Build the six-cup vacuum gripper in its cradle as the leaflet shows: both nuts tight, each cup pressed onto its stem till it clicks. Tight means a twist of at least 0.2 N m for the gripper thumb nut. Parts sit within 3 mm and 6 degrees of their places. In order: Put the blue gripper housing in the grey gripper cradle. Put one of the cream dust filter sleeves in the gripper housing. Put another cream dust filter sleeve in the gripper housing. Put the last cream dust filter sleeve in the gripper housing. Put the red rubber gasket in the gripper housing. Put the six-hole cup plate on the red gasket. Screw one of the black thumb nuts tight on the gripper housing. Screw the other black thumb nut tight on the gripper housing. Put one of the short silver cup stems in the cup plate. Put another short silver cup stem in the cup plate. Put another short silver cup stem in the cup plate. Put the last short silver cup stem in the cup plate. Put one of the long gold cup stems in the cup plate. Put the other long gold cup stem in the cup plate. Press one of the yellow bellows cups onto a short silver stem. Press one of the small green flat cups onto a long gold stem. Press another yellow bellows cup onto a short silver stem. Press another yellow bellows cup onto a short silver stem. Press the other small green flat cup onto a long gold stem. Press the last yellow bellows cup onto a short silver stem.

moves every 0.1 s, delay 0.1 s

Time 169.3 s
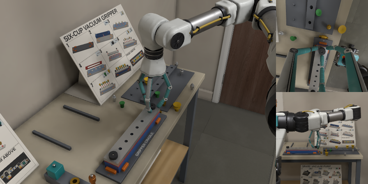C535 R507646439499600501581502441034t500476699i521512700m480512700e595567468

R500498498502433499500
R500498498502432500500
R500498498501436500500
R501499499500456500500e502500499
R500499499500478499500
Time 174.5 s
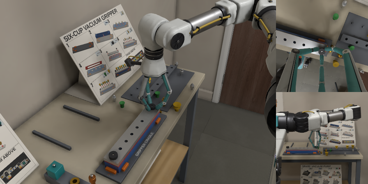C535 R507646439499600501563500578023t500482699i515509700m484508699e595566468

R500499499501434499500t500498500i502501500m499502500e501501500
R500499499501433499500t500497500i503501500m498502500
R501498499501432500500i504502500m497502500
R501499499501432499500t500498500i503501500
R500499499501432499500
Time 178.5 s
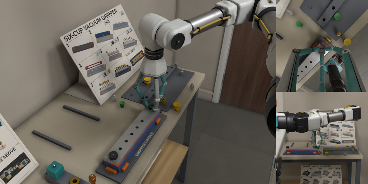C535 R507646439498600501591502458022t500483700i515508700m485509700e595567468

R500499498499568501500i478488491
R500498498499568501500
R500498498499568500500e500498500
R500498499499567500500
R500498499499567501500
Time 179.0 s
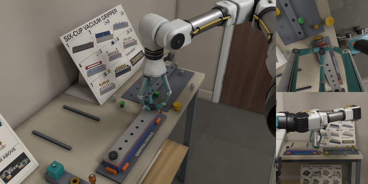C535 R507646439499600501509501400021t500484699i515508699m486509699e595567468

R500499499499567501500
R500498499499568501500e503500500
R500498498499568501500
R500498498500568501500
R500498499500568501500e501500500
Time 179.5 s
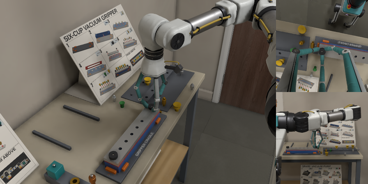C535 R507646439499600501413499451021t500484699i515508699m486509699e595566468

R500498499499568501500
R500498499499567501500t500516495i477489491m519486491
R500499499499567501500e502499500
R500499499499567501500
R500498499499568501500
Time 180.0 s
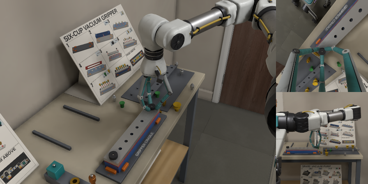C535 R507646439499600501414498550021t500484699i514508699m485509699e595566468

R501498499499568501500
R501498499499568501500e503499500
R501498499499568501500
R501498499499568501500
R501499499499567501500
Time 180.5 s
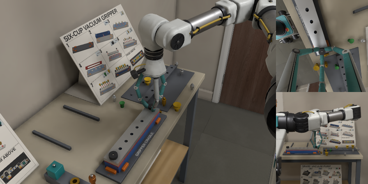C535 R507646439498600501501499600021t500484699i514508699m485509699e595566468

R501499499499567500500e501499500
R501498498499564500500
R501498498500545500500
hold
hold
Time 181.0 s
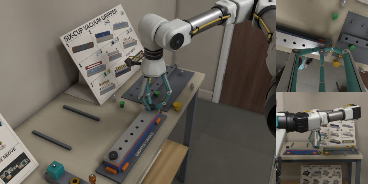C535 R507646439499600501571500570021t500483699i514508699m485509699e595565468

hold
hold
R501498499500497500500t500512497i483491494m515490494
R501498498500490500500t500504499i494497498m505497498
R501498498501471500500t500499500i501500500m500501500
R501499498501451500500i501501500m499501500e503500500
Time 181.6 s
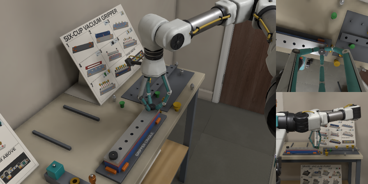C535 R507646439499600501567500574022t500483699i515509700m484508699e595566468

R501499498501438499500t500498500i502500500m499501500
R500499499501434499500t500498500i502500500m498502500
R500498499501433499500t500496500i503500500m497502500
R500498499501433499500t500498500e501502500
R500498499501433499500t500498500i503502500
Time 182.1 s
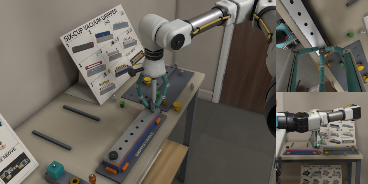C535 R508646439499600501489499599029t500479699i518510700m482511699e595566468

R500499498501433499500e502498500
R500499498501432499500m499500500
R500499498501432499500i500500499
R500499499501432499500
R500499499501433499500e504502501
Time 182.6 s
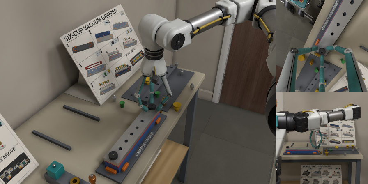C535 R508646439499600501409498540034t500477699i521512700m480511699e595566468

R501498499501433499500
R501498498501433499500
R500498499501432499500e502500500
R500499499501432499500
R500499499501433499500
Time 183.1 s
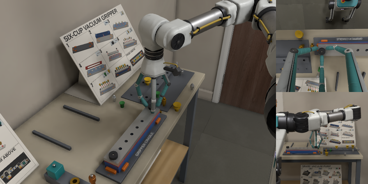C535 R508646439499600501419500441034t500477699i520511699m480511699e595566468

R500499498501433499500e501500500
R500499499501433499500
R501499498501432500500
R501499498501432500500
R501499499501433500500e504502500
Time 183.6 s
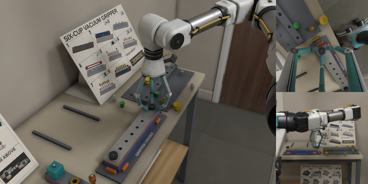C535 R507646439499600501510501401034t500477699i520511699m480511699e595566468

R500498499502433499500
R500498499502433499500
R500498498501432499500e501500500
R501499499501432499500
R500499499501432499500
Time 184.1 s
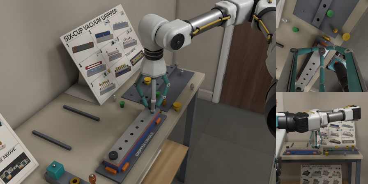C535 R507646439499600501595501469034t500477699i520511699m480511699e595567468

R500499499501437499500
R500499499501456500500e504499500
R501498499500478500500
R501498498
hold
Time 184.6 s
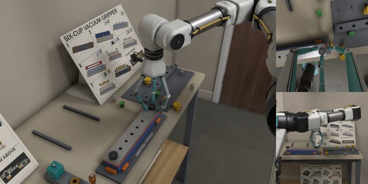C535 R508646439499600501593501538034t500477699i520511699m480511699e595566468

hold
hold
hold
Rt500505500i496498500m504498500
R500499499500501500500
R500499499500504500500t500505500m504498500
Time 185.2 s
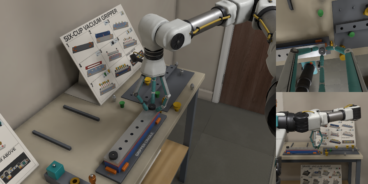C535 R508646439499600501593501538027t500481699i518510699m483510699e595566468

R500499499500510500500t500505500i497498500m504498500
R501499499500528501500t500500499i496498500m504498500
R501499499500547501500t500501500i500501500m501499500
R501499499500561501500t500513496i485492495m515490494
R500499499499566501500t500526490i471485487m529482486e502501500
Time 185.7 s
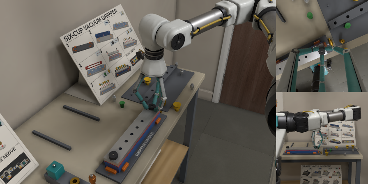C535 R508646439498600501599502489023t500482700i516509699m485509700e595567468

R500499499499567501500t500534485i461478479m539476478
R501498499499567501500
R501498498499567501500e502500500
R501498498499568500500t500531487
R501498498499568500500m538475479
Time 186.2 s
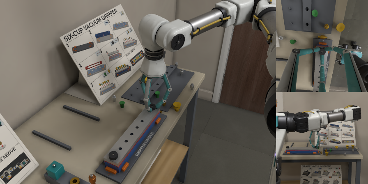C535 R507646439498600501550502413020t500485698i514508698m486509699e595567468

R501498498499568501500e500499499
R501498498499567501500
R501498498499567501500
R500498498499567501500e502499500
R500498498499567501500
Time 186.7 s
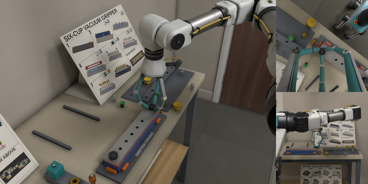C535 R508646440499600501441500419020t500485698i514509698m486509699e595566468

R500498498499567501500
R500498498499566501500
R500498498499560501500e502499500
R500498498500553501500
R500498498500548500500
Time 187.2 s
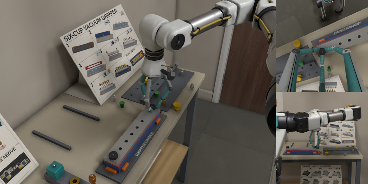C535 R508646439498600501400499494020t500485698i515508698m487509699e595566468

R500498498499546500500
R500498498499545501500i461480480m536473478
R500498498499544501500
R500498498500535501500i458483480m533470479e504499500
R500498499500525500500t500527489i462488483m528469482
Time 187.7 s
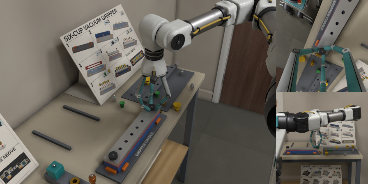C535 R508647439499600501420498560020t500485698i517503698m490513699e595566468

R500498499500518500500t500522492i466494487m520469486
R500498499500516500500t500526490i462494484m523465483
R500498499500516501500t500529488i458493481m526462480
R500498499500516501500t500531487i456492480m528461478
R500498499500515501500i456493480m528460478
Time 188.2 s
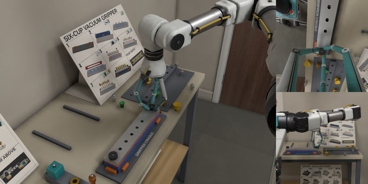C535 R508647439499600501440498580020t500485698i517502698m490514699e595566468

R501499499500496500500i456495481m527459478
Ri456496481m527458478
Rt501530487m527457477
hold
Rt501530488i456496481m528457477
